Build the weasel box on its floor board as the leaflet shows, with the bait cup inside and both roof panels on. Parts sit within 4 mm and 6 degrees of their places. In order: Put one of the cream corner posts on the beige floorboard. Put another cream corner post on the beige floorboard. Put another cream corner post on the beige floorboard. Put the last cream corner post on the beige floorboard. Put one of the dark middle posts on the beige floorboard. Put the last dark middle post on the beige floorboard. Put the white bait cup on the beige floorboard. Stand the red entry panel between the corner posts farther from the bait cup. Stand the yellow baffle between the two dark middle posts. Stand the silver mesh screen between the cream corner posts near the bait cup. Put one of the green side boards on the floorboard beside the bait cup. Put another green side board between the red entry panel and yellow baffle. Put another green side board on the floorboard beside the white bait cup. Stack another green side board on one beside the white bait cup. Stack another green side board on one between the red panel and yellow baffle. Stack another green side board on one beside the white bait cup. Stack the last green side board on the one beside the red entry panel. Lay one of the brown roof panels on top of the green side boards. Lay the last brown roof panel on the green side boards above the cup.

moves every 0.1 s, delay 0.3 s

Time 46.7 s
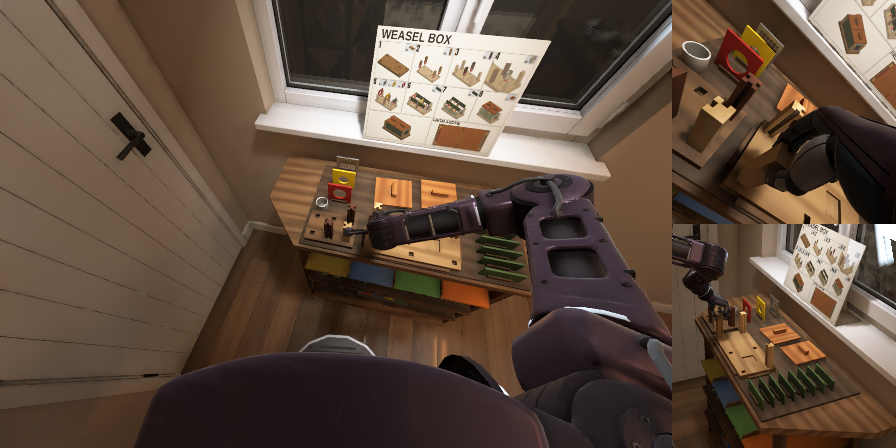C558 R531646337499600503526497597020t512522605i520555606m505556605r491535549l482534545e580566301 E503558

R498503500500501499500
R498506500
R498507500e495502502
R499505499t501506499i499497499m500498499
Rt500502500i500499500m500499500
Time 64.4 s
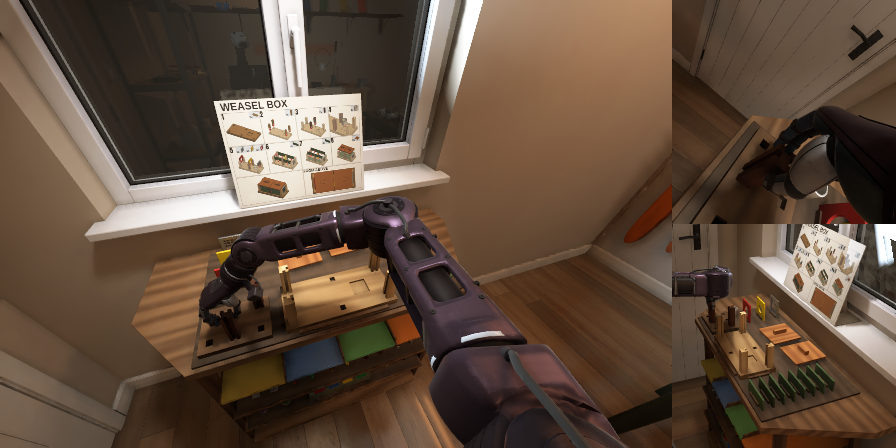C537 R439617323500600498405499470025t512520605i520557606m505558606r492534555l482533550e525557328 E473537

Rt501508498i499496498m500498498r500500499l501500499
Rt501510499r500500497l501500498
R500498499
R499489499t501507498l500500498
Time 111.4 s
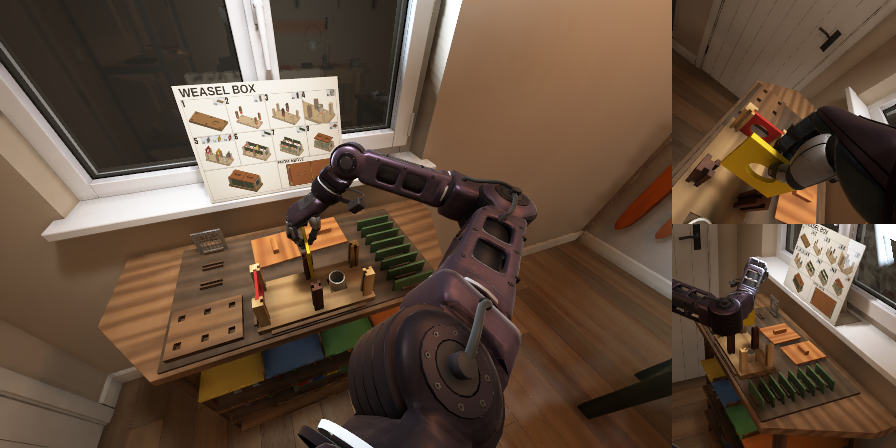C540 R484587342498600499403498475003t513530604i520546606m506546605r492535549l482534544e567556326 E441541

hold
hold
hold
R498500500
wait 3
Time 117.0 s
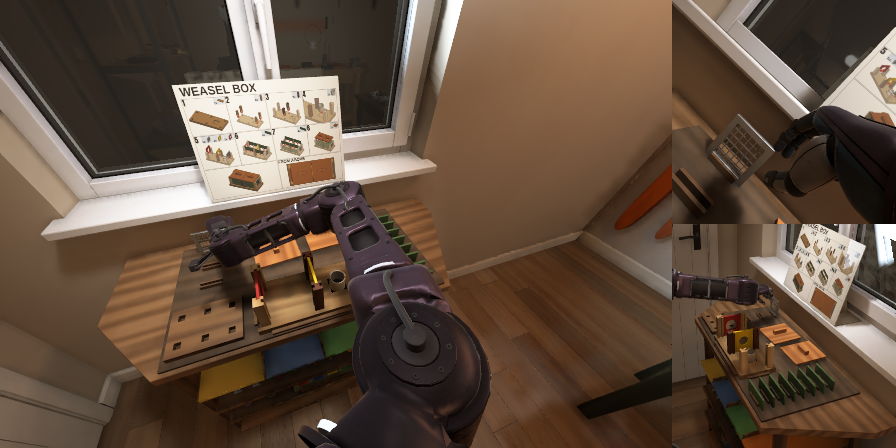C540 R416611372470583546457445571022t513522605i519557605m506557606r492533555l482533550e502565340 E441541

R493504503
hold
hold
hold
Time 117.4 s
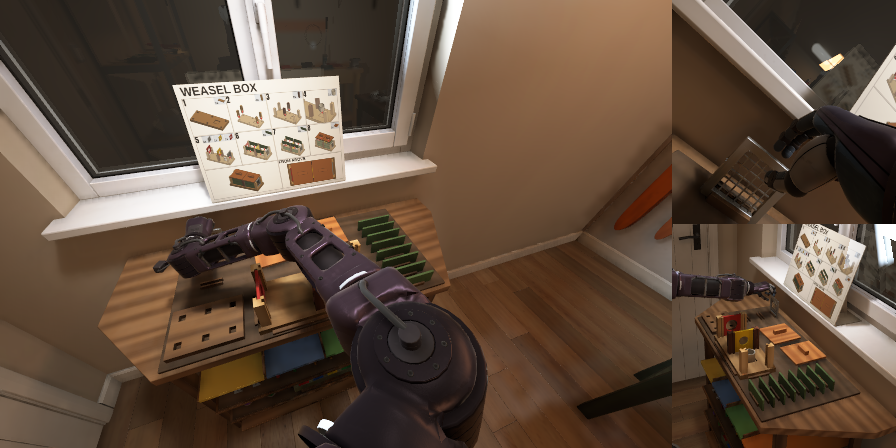C540 R403614377479578558475438574022t513522605i520557605m506557606r492533555l482533550e482572330 E441541

hold
hold
R501499498
R502499498
hold
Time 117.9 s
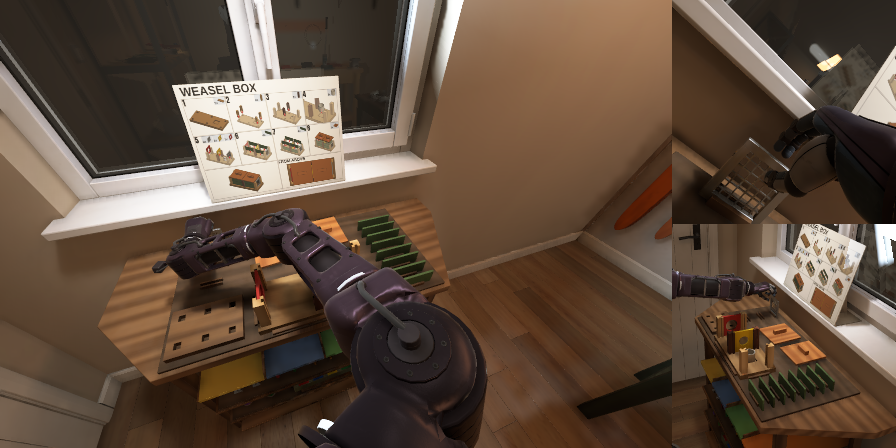C540 R402614378479578559475437574022t513522605i519557605m506557606r492533555l482533550e481572330 E441541

hold
hold
R499504506506501503500
R498509511511501504500
R498512510504501501500
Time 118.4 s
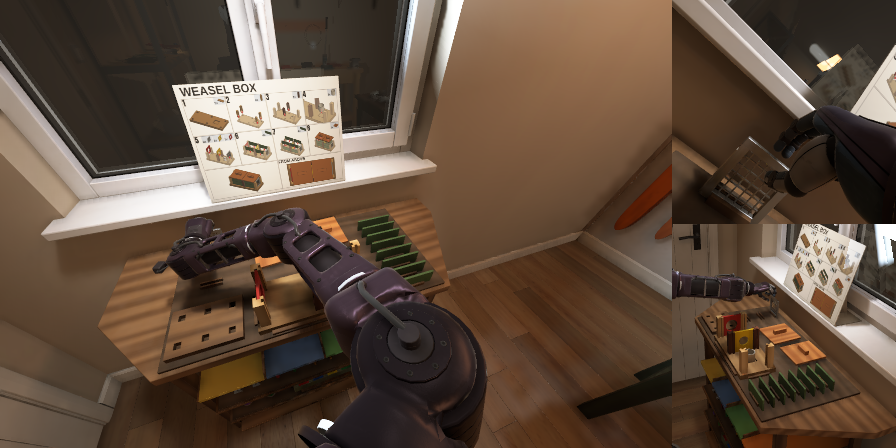C540 R403614377479578559475437574022t513522605i519557605m506557606r492533555l482533550e481572330 E441541

R499510506493500497500
R501503501485500496500e500488505
R502497499483500495500t500504500i500496500m500496499
R501493498483500494500t500505499i500499500m499497499
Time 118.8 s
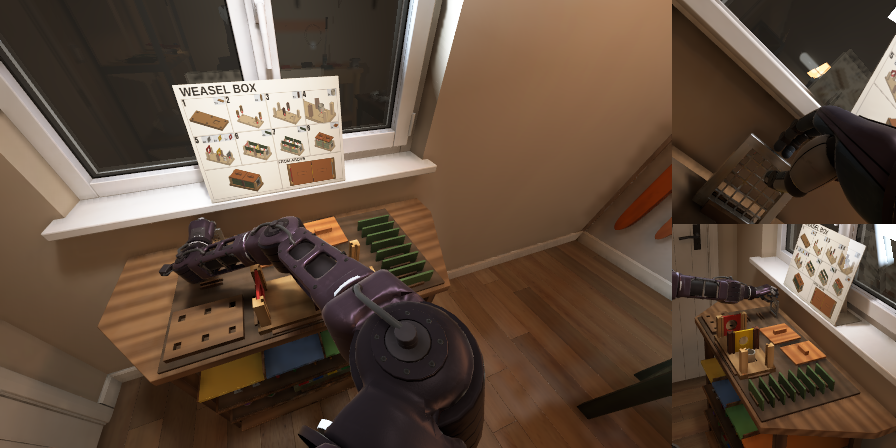C540 R402618381478573565477431569022t513522605i520557605m506557606r492533555l482533550e479576327 E441541

R500493497485500495500t500503500i500497500m500496500
R500494497490500497500t500503499i500499500m500498500
Rt500500501i500498500
Rt500503499m500498499
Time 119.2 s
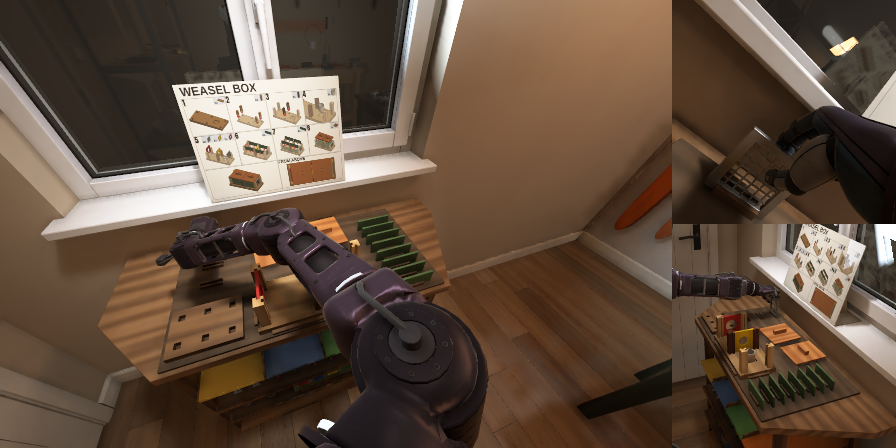C540 R402618381483586548473449582017t513525604i520554605m506554605r492533555l482533550e479571329 E441541

Rt500503500i500496500m500495500
Rt500504500i500496500
Ri500496500m500496500
Rt500503500i500495500m500495500
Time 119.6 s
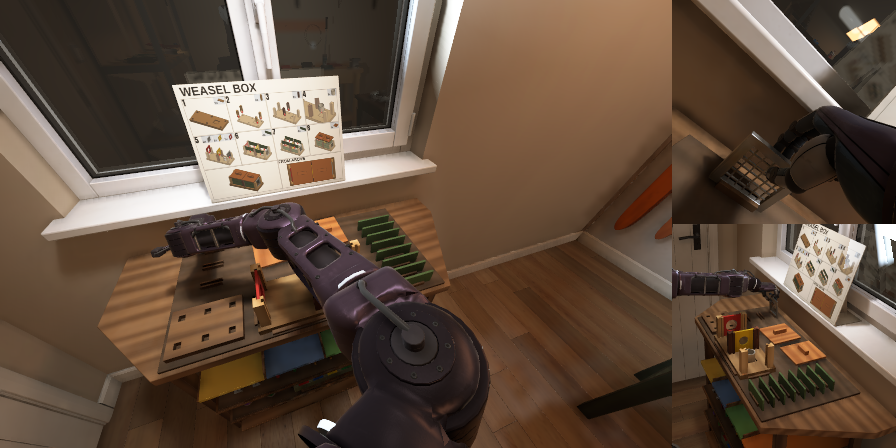C540 R402617381486591540472458586013t513527604i520553605m506552605r492533555l482533550e479569330 E441541

Rt500499500i500495500m500499500
Ri500495500
Rt500505499i500499500m499498499
R500496500498500499500t501511497i499498498m499495498r500500498l501500499
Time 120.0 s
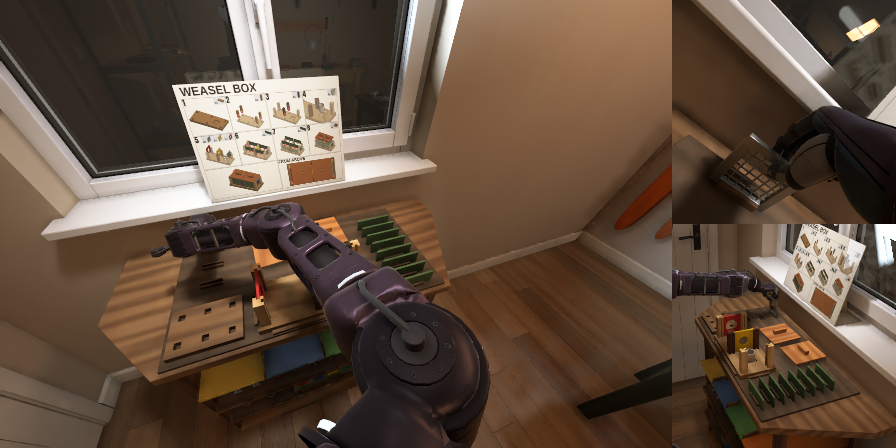C540 R402617381486591540472458586006t513530605i520548605m506548606r492533555l482533550e479569330 E441541

R500494499496500499500t501512497l501500498
R501493498494500498500i499496498m500495498r500500497
R502495496492500497500l501500498
R502497495491500497500t500509497i499495498m500494497r500500498l500500498
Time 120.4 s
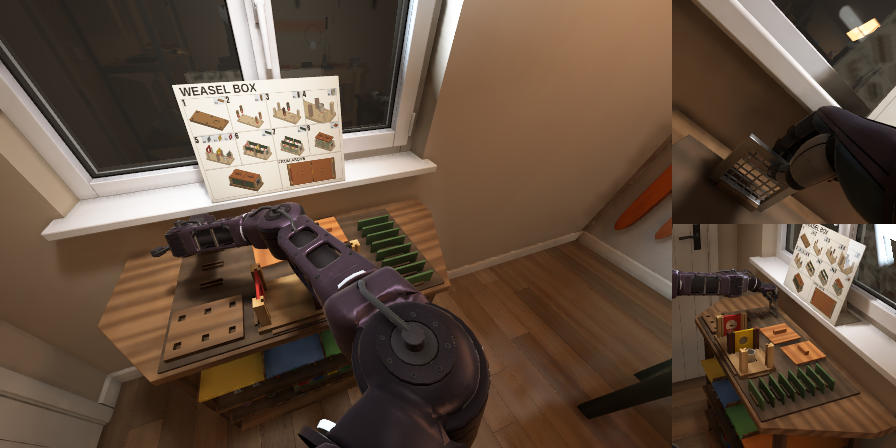C540 R402617381486591539472459587004t513530605i520547606m505547605r492533555l482533549e479568330 E441541

R501497494492500497500r500500498l500500498
R501498495495500498500
Ri500496499r500500498l500500498
R501499498499500500500
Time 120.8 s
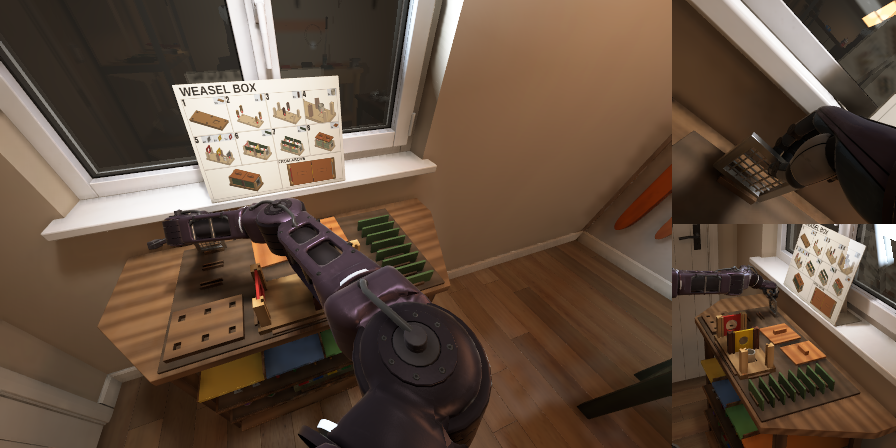C540 R403616380489595529471469590003t513531605i520547605m505546605r492533552l483533547e479566330 E441541

Rm500496498r499501498l500501498
hold
R500497499
R500493500
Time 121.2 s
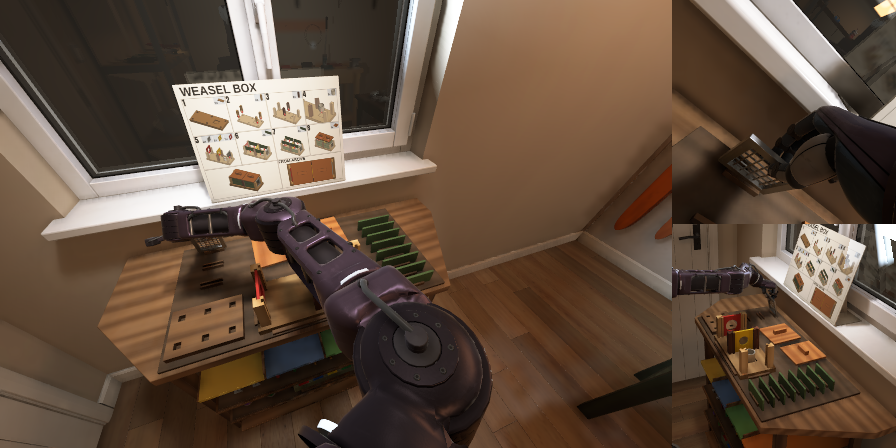C540 R403616379491596525470474592003t513530605i520546605m505546605r492533550l482533545e478566330 E441541

R501486498r500501499l500501499
R502477495
R507468491500499500500
R516461489500497500500
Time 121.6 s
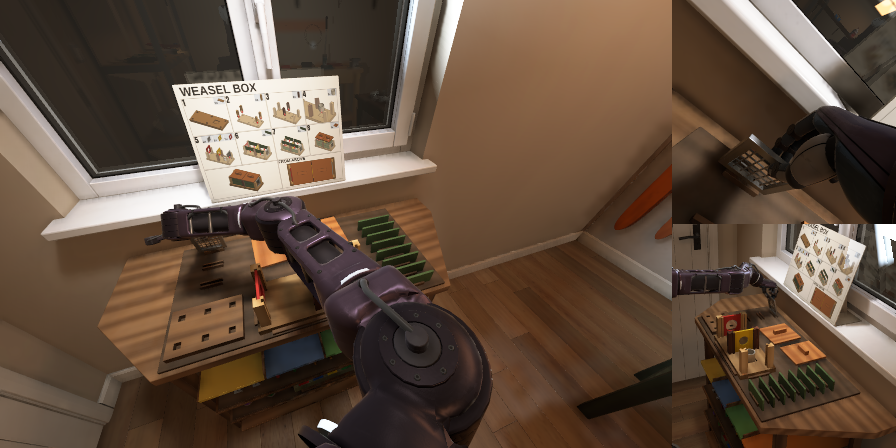C540 R403615379491597524470474592003t513530605i520546605m506546605r491534548l482534543e479565330 E441541

R529462487500493500500e541481521
R543470486499488499500e557483523
R552480486498483498500e569485521
R558487486498479498500
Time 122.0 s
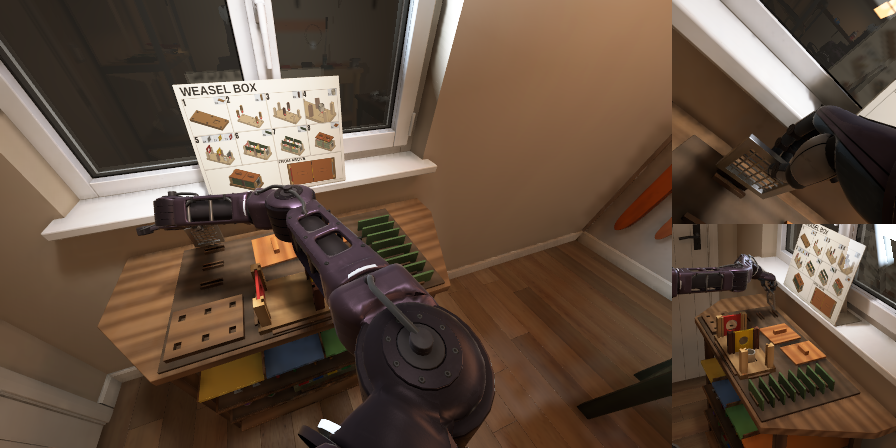C540 R405606377491597524469474592003t513530605i520546605m506546605r492535548l482535543e484560335 E441541

R560490487498476498500t501510497r500501499
R561490489498475497500
R560491489498475497500e574490492
R559491489498474497500
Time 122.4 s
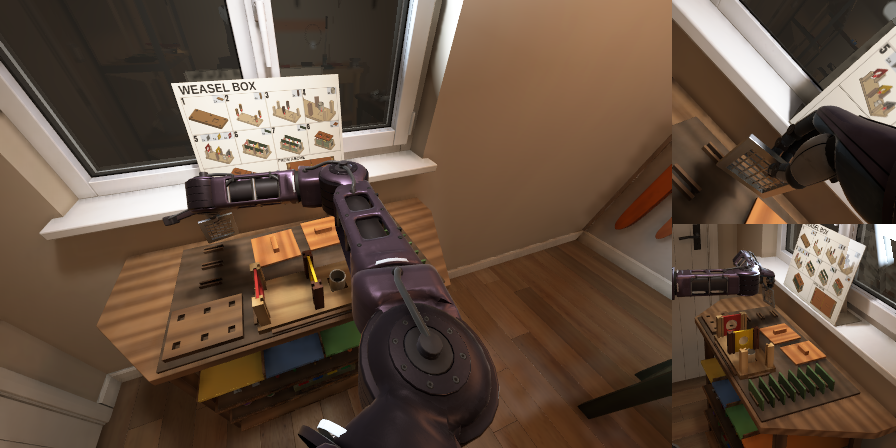C540 R424593371487597521450475583003t513530605i520546605m506546605r492535547l482535543e509553343 E441541

R559492487498474498500
R560493487498475497500
R559493487499475497500
R559492489499475497500
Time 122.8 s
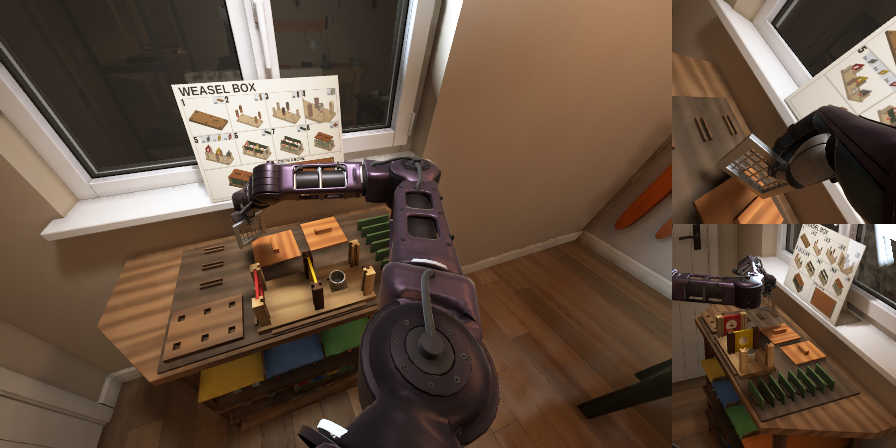C540 R447591367484598514424479561003t513531605i520546605m506546605r492536547l482535542e539551340 E441541

R559491489499475498500
R558489489499475498500e538502471
R558489488500474497500e531506472
R558490489500474497500e525508475
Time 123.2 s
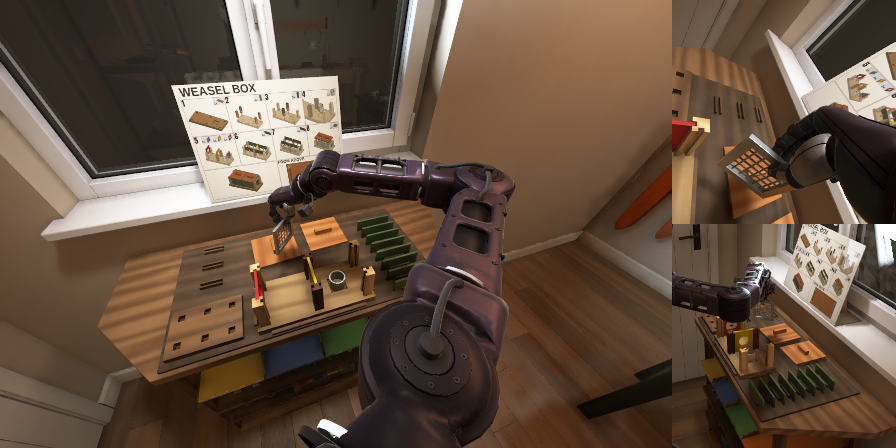C540 R471588362484598508407483532003t513531605i520546605m506546605r492536547l482535542e562550330 E441541

R558492489500475498500
R558493489500476498500e518498479
R551499490500480498500
R540508491500486498500t502511497m499496499
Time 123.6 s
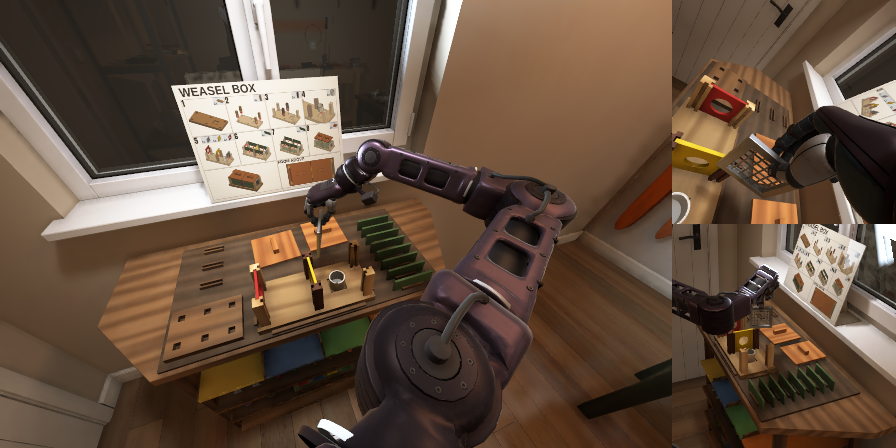C540 R494585358486599503401486499003t513531605i520546605m506546605r492536547l482535542e575551318 E441541

R525514494500493498500
R512512497
R503506499
R499502499
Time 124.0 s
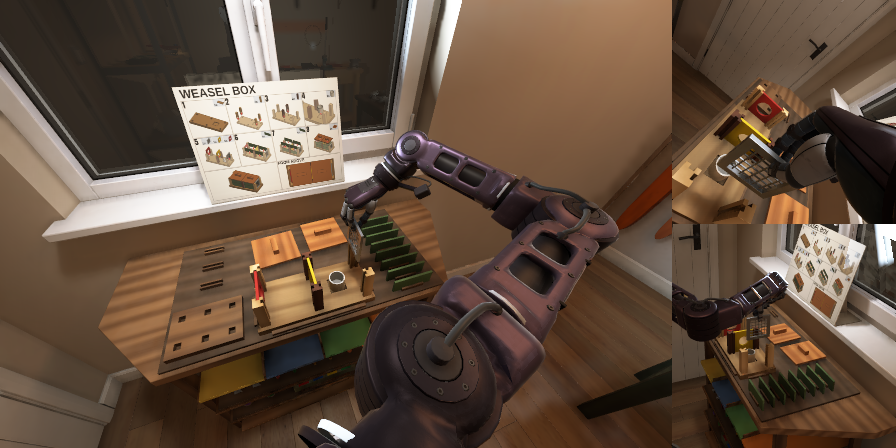C540 R514585354487599500405488472003t513531605i520546605m506546605r492536547l482535542e581552310 E441541

hold
hold
hold
hold
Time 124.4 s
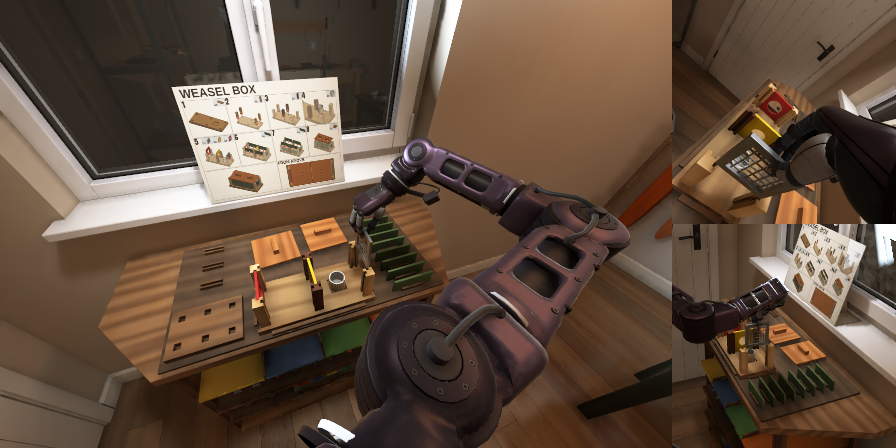C540 R517588353488599500405489470003t514531605i520547605m505546606r492536547l482535542e583553308 E441541

hold
R497500500
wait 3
R499501500500498500500
R499502500501497500500t500510496e499496502
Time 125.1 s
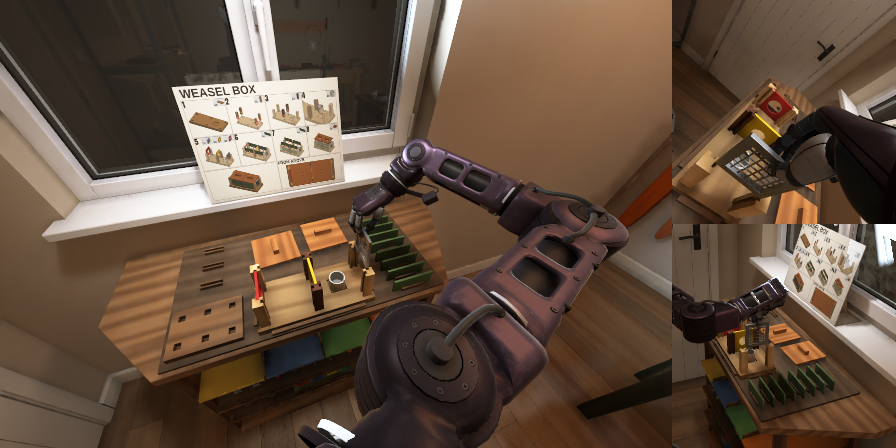C540 R517588353489599500405489470003t514531605i520547605m505546606r492536547l482535542e582552309 E441541

R499503500e500493501
R499503499e501494500
R499504499e500495499
R499504500e499494501
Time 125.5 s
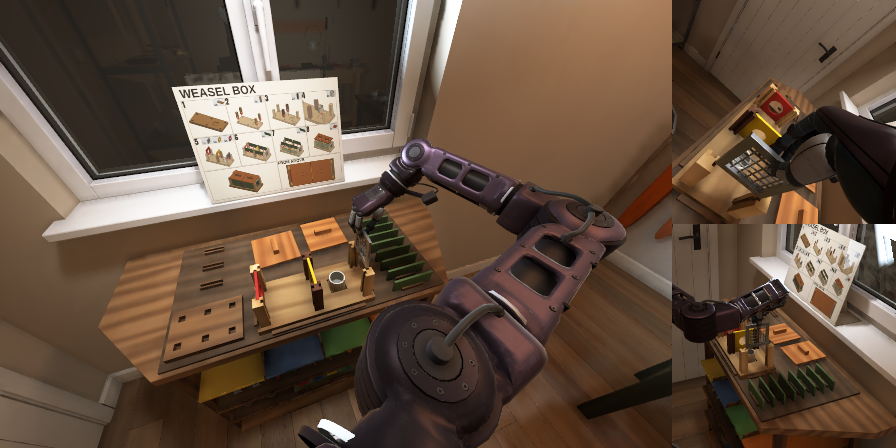C540 R517589353488599500406489468003t514531605i520547605m505546606r492536547l482535542e582552309 E441541

R499503500
hold
hold
hold
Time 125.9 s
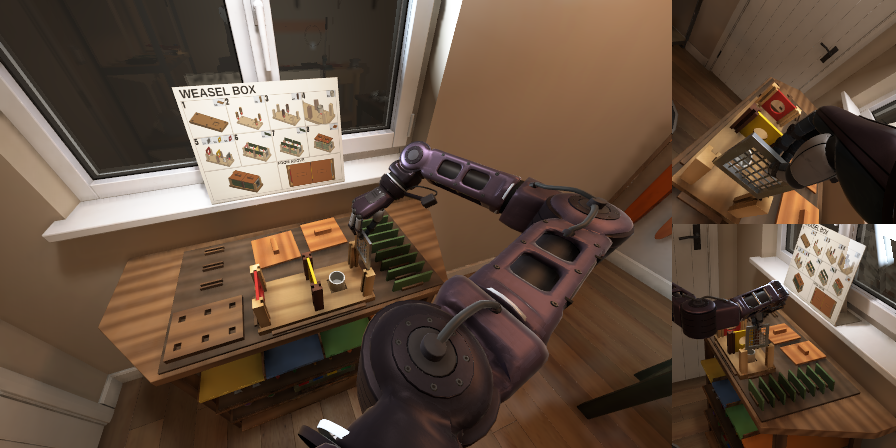C540 R517591353488599500406489467003t513531604i520547605m505547606r492536547l482535542e582549309 E441541

R500495498504500502500
R500492498507501504500
R500493498506501503500
hold
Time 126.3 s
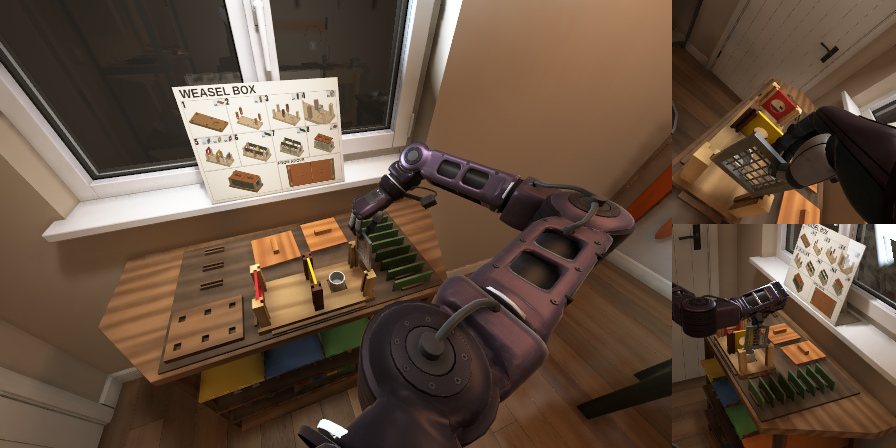C540 R517591353488599500406489467003t513531604i520547605m505547606r492536547l482535542e582549309 E441541

hold
hold
Rm500494497
hold
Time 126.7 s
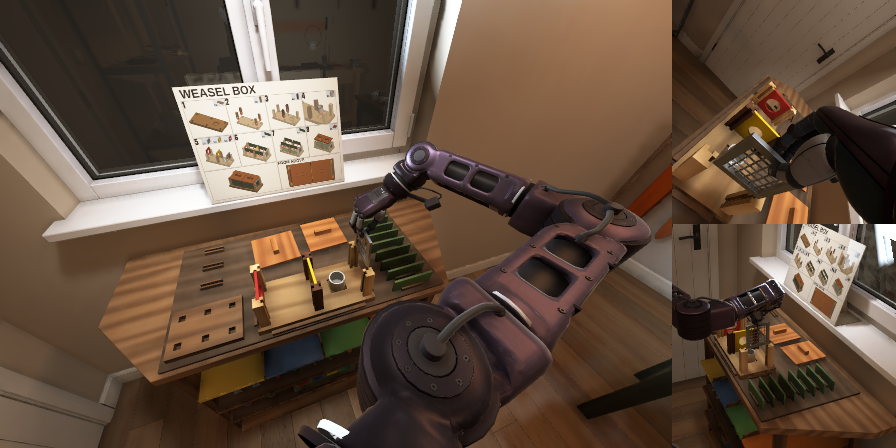C540 R517589353485599507406488468003t513531604i520547605m505547606r492536547l482535542e584550306 E441541

R498500499499500500500
R498501499497500500500
R498501499497500500500
R499501499498500500500
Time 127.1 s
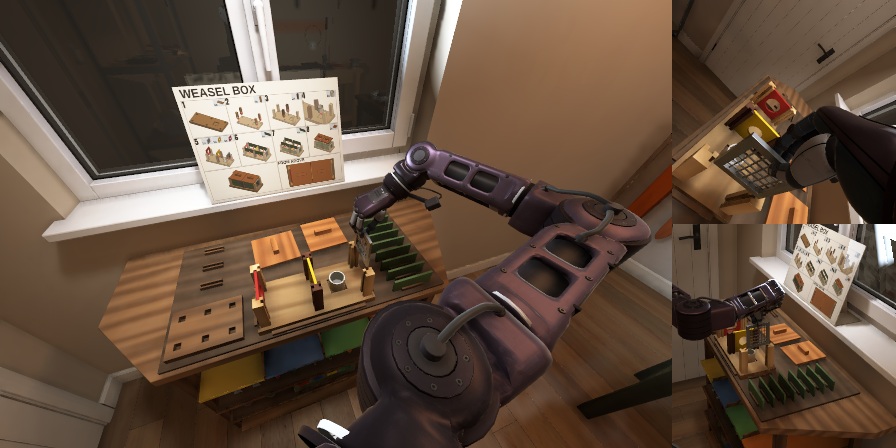C540 R517589353485599507406488467003t513531604i520546605m506546605r492536547l482535542e584550306 E441541

R499500499
hold
hold
R498500500499500499500
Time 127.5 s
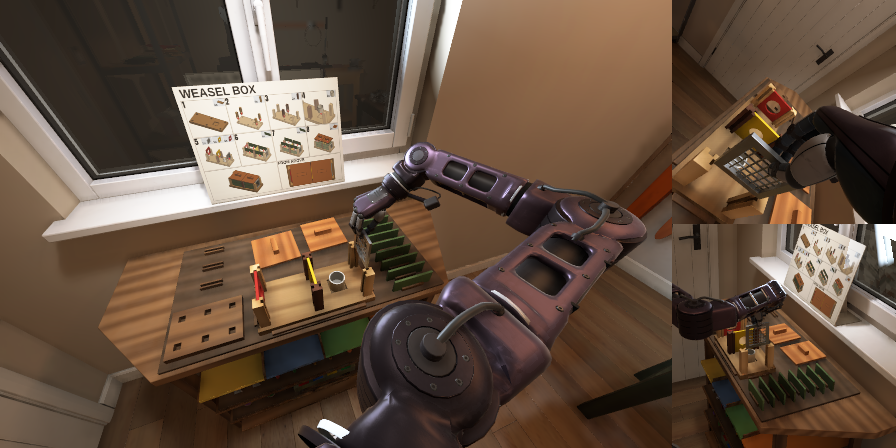C540 R517589353485599504406487468003t513531604i520546605m506546605r492536547l482535542e584550307 E441541

R498501500499500498500
R498501500
R499502500
R499502500t502510497m499495498
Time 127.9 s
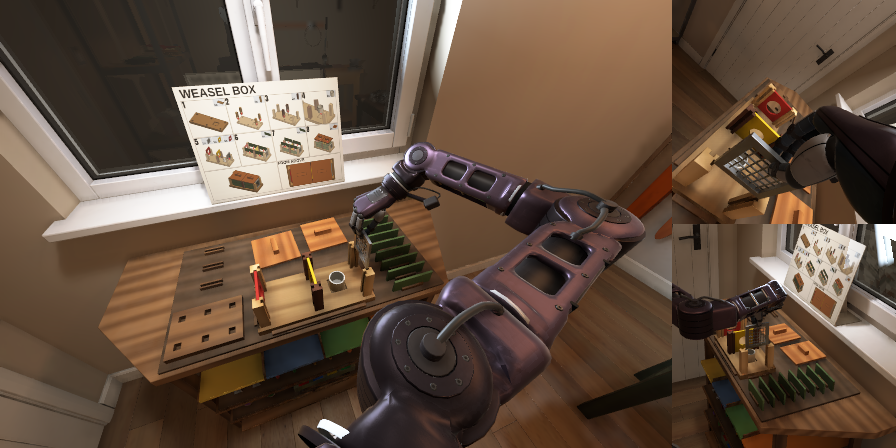C540 R517589353485599503406487468003t513531604i520546605m506546605r492536547l482535542e583550307 E441541

R499503500
R498502499
hold
hold
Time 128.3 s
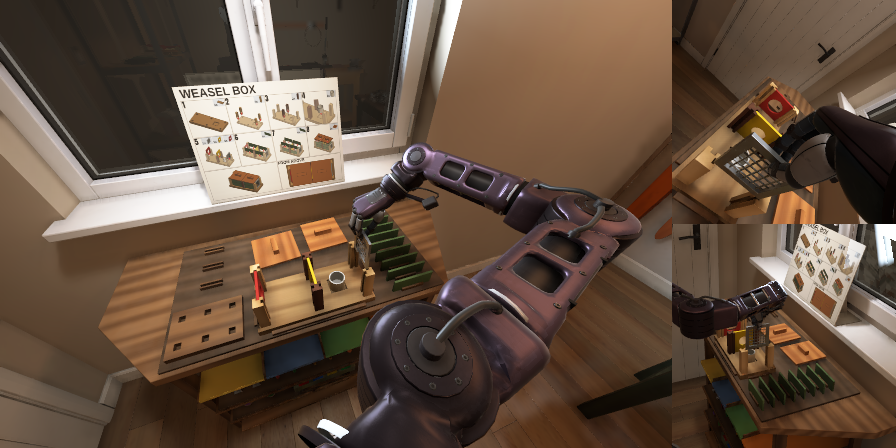C540 R517590353486599503406488468003t513531604i520547605m506546605r492536547l482535542e583549308 E441541

hold
R499509499
R499519499
R500527499
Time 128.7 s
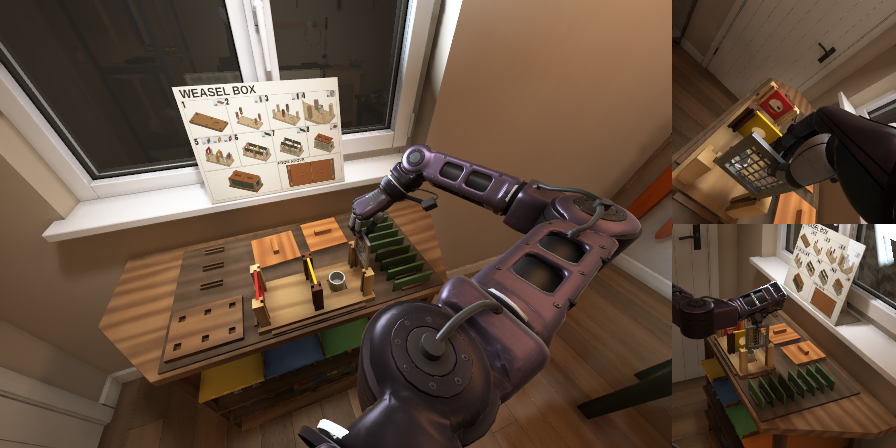C540 R516591353486599503406488468003t514531605i520547605m506546606r492536547l482535542e583549308 E441541

R500530499
R499532499
R499531499500499500500
R499527499
